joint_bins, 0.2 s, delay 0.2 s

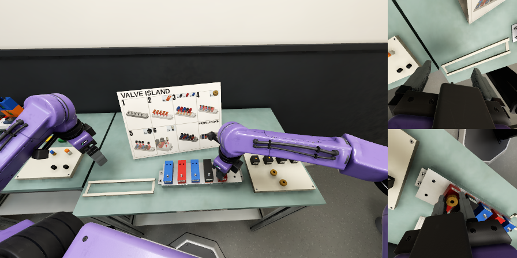R joints 98 27 80 115 -56 -97 -125, 390 -26 82, 0 0 -100, -87 49 0, 31. L joints 135 114 63 132 -34 -147 62, 312 437 148, 0 0 -100, -32 -95 0, 92. Torso joints 712. Base. Head 14 49. Camera 126 19 605, 64 16 -75, 25 -97 0

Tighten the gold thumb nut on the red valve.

129 128 127 128 128 129 126 83 128 128 128 128 128 128 128 249 128 128 128 128 128 128
